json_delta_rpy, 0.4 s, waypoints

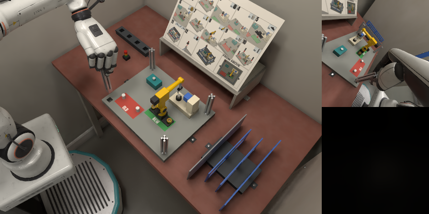R 447 71 202, -21 -9 -97, 27 -96 3, 4, tips 22 47 176, 23 82 178, 9 63 89, -14 60 80, -31 59 73. Base. Camera 288 -578 956, 28 45 -85, 85 -53 0

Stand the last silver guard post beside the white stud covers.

{"arm": {"position": {"x": -7.8, "y": -11.1, "z": -19.1}, "rotation": {"roll": -1.1, "pitch": 1.2, "yaw": -5.4}, "grip": 0.00, "thumb": {"thumb_x": 1.9, "thumb_y": 18.5, "thumb_z": -5.8}, "index": {"index_x": 2.9, "index_y": -17.1, "index_z": -6.0}, "middle": {"middle_x": -0.1, "middle_y": -0.7, "middle_z": 0.4}, "ring": {"ring_x": -0.2, "ring_y": 0.4, "ring_z": -0.4}, "little": {"little_x": 0.6, "little_y": -0.2, "little_z": 0.4}}, "base": {"forward": 0.0, "left": 0.2, "turn_left": 0.0}}
